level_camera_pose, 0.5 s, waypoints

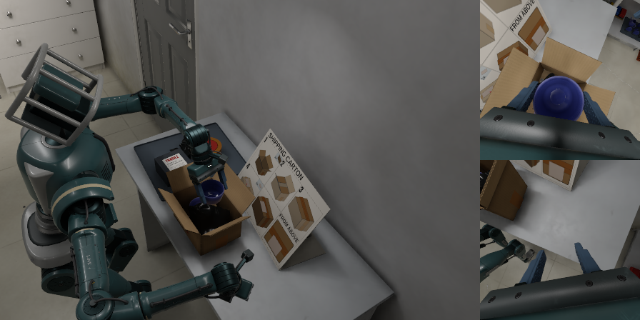R 47 1143 651, 16 91 39, 92 1 -40, 56. L -29 1094 970, 28 91 -30, -73 0 -69, 82. Base. Camera 1327, 4 70 72, 100 -5 0
R512786413516591539592501460056 L493774493528591470427500431082 B500500500

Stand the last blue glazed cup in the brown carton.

L495802491529590469426500433076
